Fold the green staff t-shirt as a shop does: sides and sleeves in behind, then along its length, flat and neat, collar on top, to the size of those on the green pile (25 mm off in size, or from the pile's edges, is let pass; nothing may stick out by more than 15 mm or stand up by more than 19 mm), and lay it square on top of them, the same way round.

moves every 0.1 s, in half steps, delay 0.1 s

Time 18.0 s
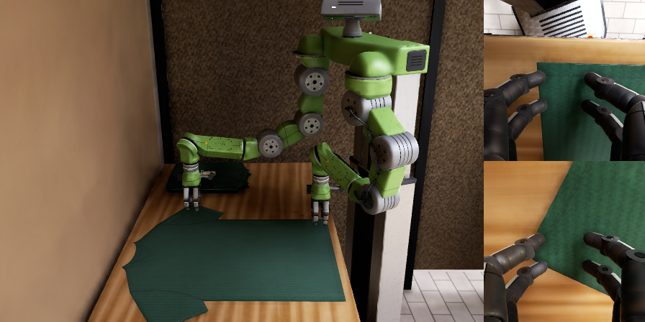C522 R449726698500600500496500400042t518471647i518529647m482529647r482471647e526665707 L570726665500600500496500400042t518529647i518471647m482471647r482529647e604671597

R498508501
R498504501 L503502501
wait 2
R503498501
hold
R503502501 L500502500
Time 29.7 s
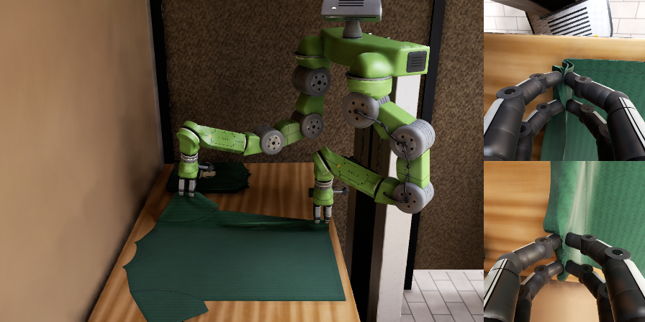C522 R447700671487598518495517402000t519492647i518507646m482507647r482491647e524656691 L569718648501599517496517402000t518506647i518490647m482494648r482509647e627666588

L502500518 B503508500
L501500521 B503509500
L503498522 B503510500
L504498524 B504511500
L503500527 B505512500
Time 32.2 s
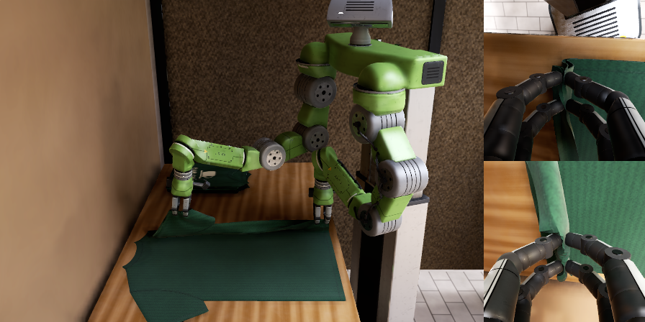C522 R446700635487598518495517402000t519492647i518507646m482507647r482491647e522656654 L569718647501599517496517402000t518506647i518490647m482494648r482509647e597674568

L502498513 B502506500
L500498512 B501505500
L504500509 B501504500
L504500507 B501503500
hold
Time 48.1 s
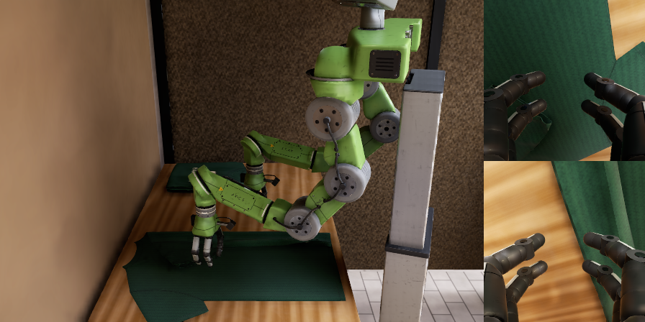C522 R511709651500600501464501407042t518471647i518529646m482529647r482471647e586654634 L471709575501600500464501407042t518529647i518471647m482471647r482529647e541661547

R531500423499492498500 L456490450498492501500
R529502417497492499500 L458490451499492503500
R529502412498492501500 L461490451501492502500
R528500410498492501500 L462488453500492500500
R528502410497492499500e512496507 L465488454498492501500
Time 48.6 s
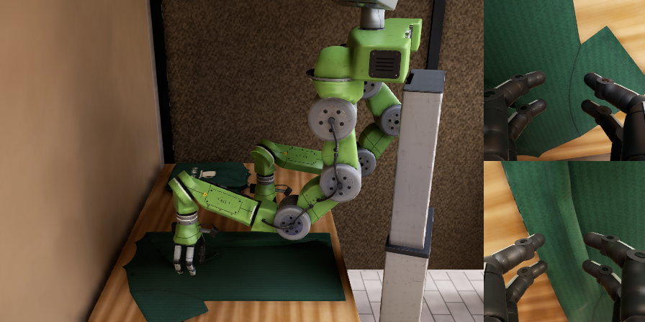C522 R519710630500600501472501404042t518471647i518529646m482529647r482471647e596655633 L459707562500600501472501404042t518529647i518471647m482471647r482529647e533660546

R527502413497492499500e504492502 L468488459498492501500e471500492
R529502417499492498500 L473490463498492501500
R531500423497492499500 L477492465498492501500
R532500429497494499500 L480494470498492501500
R534500435497494499500 L486496475500494500500
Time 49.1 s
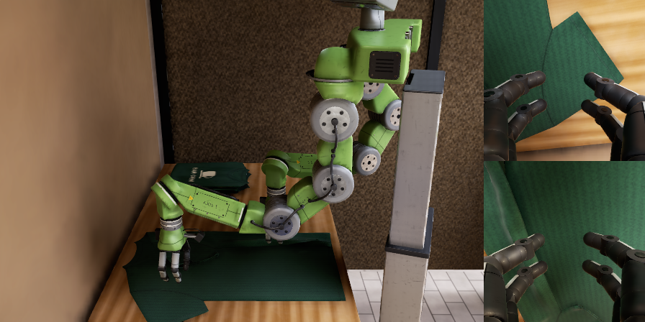C522 R527710606500600501479501402042t518471647i518529646m482529647r482471647e598654635 L450705550500600500479500402042t518529647i518471647m482471647r482529647e525658544

R536500441498494501500 L489494479501494502500
R537502447500494500500 L492496481
R537500450499494498500 L492498481498496501500
R537500450497496499500 L492498481498494501500
R535500451497496499500 L492498484
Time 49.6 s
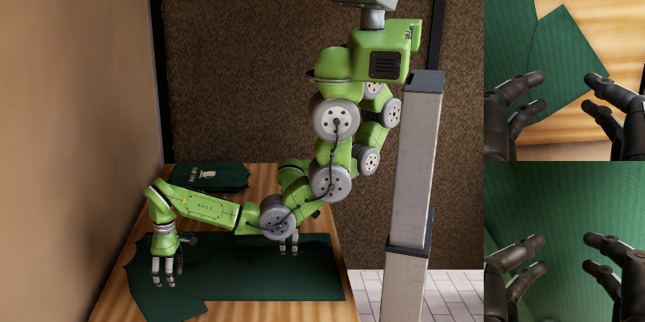C522 R536711590500600501485501401042t518471647i518529646m482529647r482471647e597655636 L447704544500600500484500401042t518529647i518471647m482471647r482529647e522657542

R537500454 L495498484500496500500
R537500457499496498500 L496498486500496500500
R535500458 L496498486500496500500
R534500461497496499500 L495498489500496500500
R535500465498494501500 L496496491500496500500
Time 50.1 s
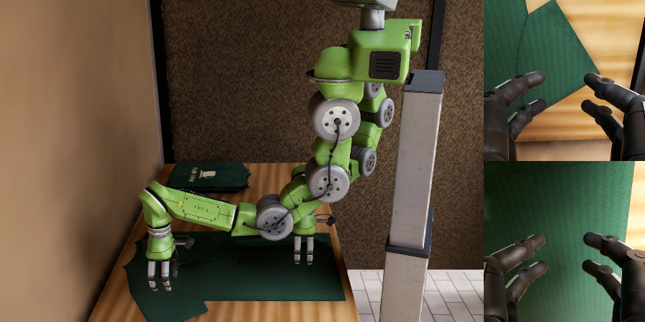C522 R546711577500600501488501401042t518471647i518529646m482529647r482471647e595657635 L444704540500600500488500401042t518529647i518471647m482471647r482529647e520656540

R533500467 L497496492498496501500
R529500471499498498500 L497498492
R518500484499498498500 L499498496500498500500
hold
R503500501
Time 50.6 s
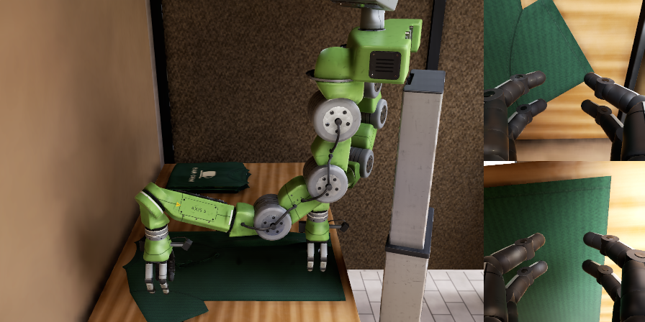C522 R553711569500600500491500400042t518471647i518529646m482529647r482471647e594657634 L443704537500600500491500400042t518529647i518471647m482471647r482529647e519656540

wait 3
L504498502
R501500502
hold
hold
R515500490500498500500 L502496499
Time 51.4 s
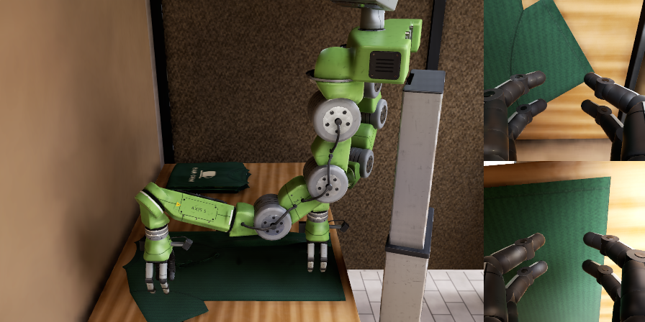C522 R553711569500600500491500400042t518471647i518529646m482529647r482471647e594658634 L443704538500600500491500400042t518529647i518471647m482471647r482529647e519656540

R526500478 L499496496500498500500
R530500473500498500500 L499498496500496500500
R530500476500498500500 L499500496
R526498478500496500500 L501498497501498502500
R524498482 L502498499
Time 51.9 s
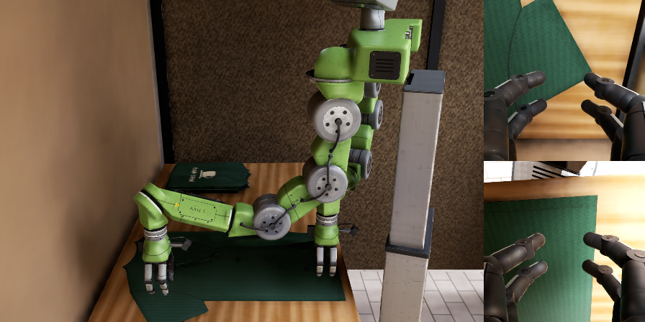C522 R559711564500600501493501400042t518471647i518529646m482529647r482471647e593658632 L443704536501600500493500400042t518529647i518471647m482471647r482529647e518655539

R523500485 L502498499498498501500
R523500485497498499500
R519500485 L503498501500498500500
R517500489500498500500
R511500495 L503498501500498500500
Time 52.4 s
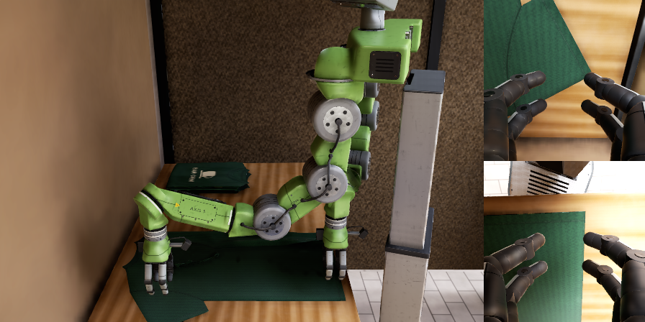C522 R565711559500600500495500400042t518471647i518529646m482529647r482471647e592659631 L443704536500600500495500400042t518529647i518471647m482471647r482529647e518656539

R506498498
hold
hold
R502504499t500503500i500498500m500497500r500503500 L501506502
R502508499i500497499m500496499r500504499 L500514500
R502512499t500510497i500487497m500486496r500514496 L500522500
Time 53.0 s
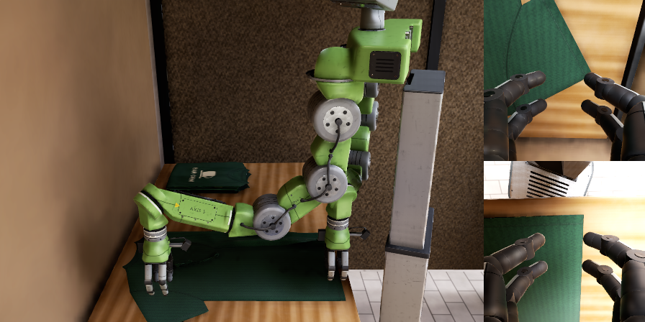C522 R565712558500600500496500400041t518472647i518529646m482529647r482471647e592659630 L442705536500600500496500400042t518529647i518471647m482471647r482529647e518656539

R504516499t500501500i500497500m500498500r500502500 L497528499
R504518499t500505499i500493499m500493499r500507499 L496530501
R503520498t500497501i500504502m500505502r500495502 L497532499
R502524499 L500536500
R503524501 L500534500
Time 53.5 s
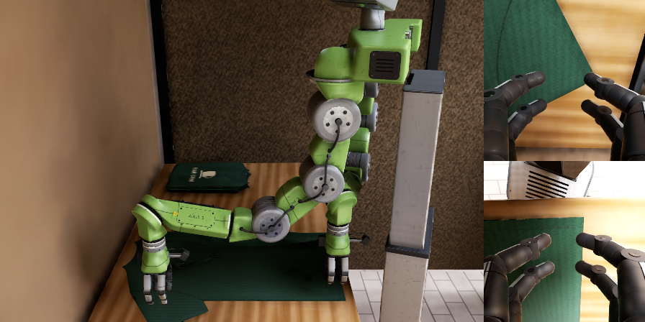C522 R565716558500600500496500400027t518478646i518521645m482521645r482480645e592660630 L441713536501600500496500400042t518529647i518471647m482471647r482529647e517657539

R503524501 L500534500
R503524501 L501532502
R503522501 L503528501
R501520502 L503526501
R501520502 L503522501
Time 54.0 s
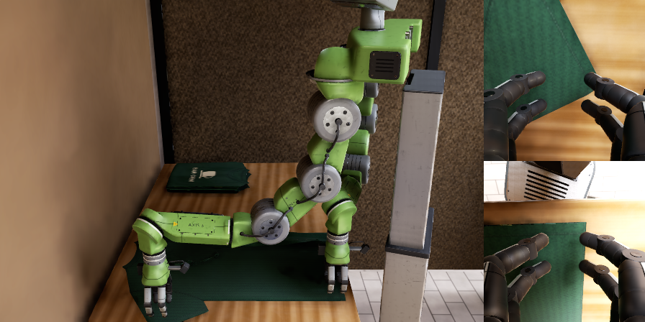C522 R566723558500600500496500400033t518475646i518525647m482525646r482475647e592662630 L441722536500600500496500400042t518529647i518471647m482471647r482529647e517659539

R503518501 L501518502
R503514501 L503514501
R503510501 L503508501
hold
hold
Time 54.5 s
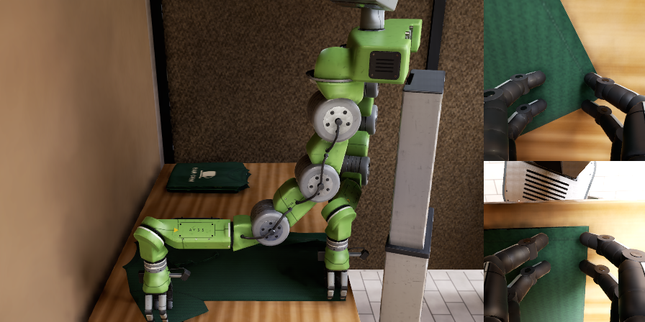C522 R566728558500600500496500400033t518475646i518525647m482525646r482475647e592663630 L441728536500600500496500400042t518529647i518471647m482471647r482529647e517659539

L501498502
hold
hold
R501504502 L503502501
R503508501
R503508501 L503502501
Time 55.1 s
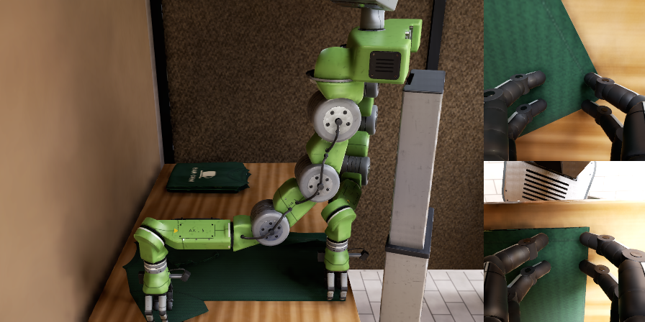C522 R565729558500600500496500400033t518475646i518525647m482525646r482475647e592663630 L441728536500600500496500400042t518529647i518471647m482471647r482529647e517659539

R502510503t500499501
L503502501
R502508503 L503504501
hold
R502506503i500501501 L503504501
Ri500502501
Li500499500
L503506501m500499500
R501508502m500500501
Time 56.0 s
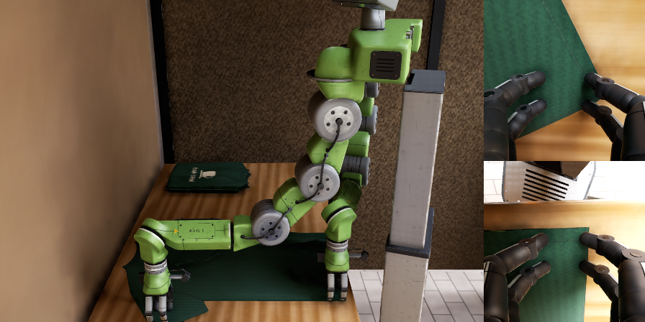C522 R566729557500600500496500400033t518475647i518524647m482525646r482475646e592663630 L440729536500600500496500400042t518529646i518471646m482471646r482529646e517659539

Rr500500501
Li500499501m500499501
hold
R502508503m500501500 Lt501500500
Rt500499500
Ri500503500
Rt500500501i500501500m500499500r500502500 Lt500499500i500500501m500501500r500499500
Rt500504500i500496500m500495500r500505500 L504504502t499495500i500505500m500505500r500495500
R502508506t500505500 L503504505
R503508508t500506500i500495500m500495500r500505500 L503506505t500495500i500505500m500505500r500495500
R504506509t500505500i500495500m500495500r500505500 L503506505t500495500i500505500m500505500r500495500
